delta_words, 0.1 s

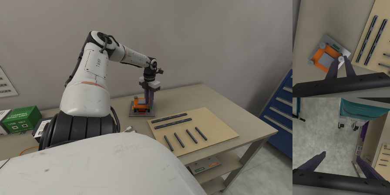R 319 188 -83, 0 100 0, -34 0 94, 128. L 17 460 642, -1 100 0, 71 0 -71, 23. Base. Head 70 33. Camera 1394, 0 54 84, 100 0 0

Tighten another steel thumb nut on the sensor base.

L up 1 cw 27 close 23 B500500500 E500500
